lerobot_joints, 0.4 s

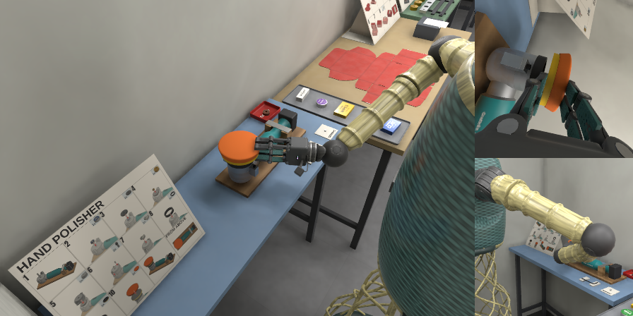R joints 45 65 86 127 -66 47 30, 613 -156 150, 87 49 0, 0 0 100, 35. Torso joints 804. Base. Camera 162 527 929, 44 -55 -71, -80 -59 -4
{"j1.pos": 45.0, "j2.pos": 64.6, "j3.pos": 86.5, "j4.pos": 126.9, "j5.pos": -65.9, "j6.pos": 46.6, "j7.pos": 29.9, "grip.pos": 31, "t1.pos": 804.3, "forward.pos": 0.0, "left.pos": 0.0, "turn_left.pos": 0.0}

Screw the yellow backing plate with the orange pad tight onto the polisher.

{"j1.pos": 42.5, "j2.pos": 61.6, "j3.pos": 87.8, "j4.pos": 128.4, "j5.pos": -59.8, "j6.pos": 55.2, "j7.pos": 22.0, "grip.pos": 0, "t1.pos": 804.6, "forward.pos": 0.0, "left.pos": 0.0, "turn_left.pos": 0.0}
